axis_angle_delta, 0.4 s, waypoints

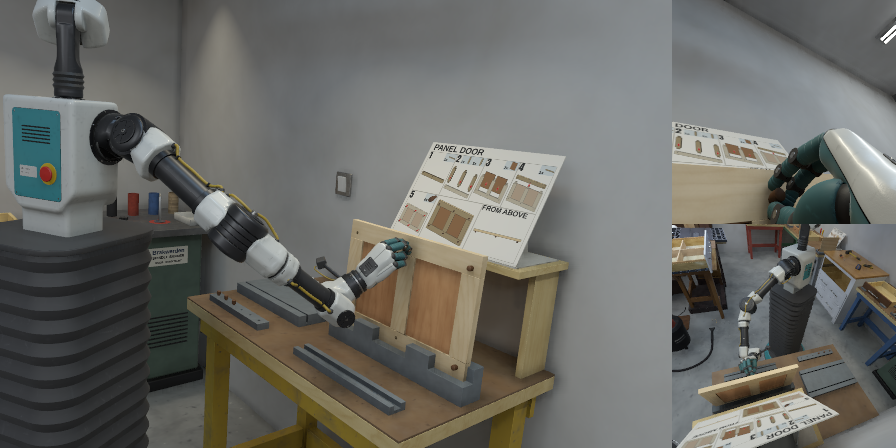R 315 -744 294, 85 -52 7, -31 -40 86, 3, tips 15 39 124, 25 62 127, 6 52 124, -10 43 56, -22 42 51. Base. Camera -1019 -1048 607, 92 34 -19, 36 -93 8

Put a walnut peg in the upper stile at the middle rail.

position: -0.6 0.4 0.0; gripper: 3.3; thumb: 0.0 -1.8 0.0; index: -0.1 0.6 -0.1; middle: 0.1 1.8 0.1; ring: 0.1 -0.2 0.4; little: 0.0 -0.2 0.4
base: 0.0 0.1 0.0
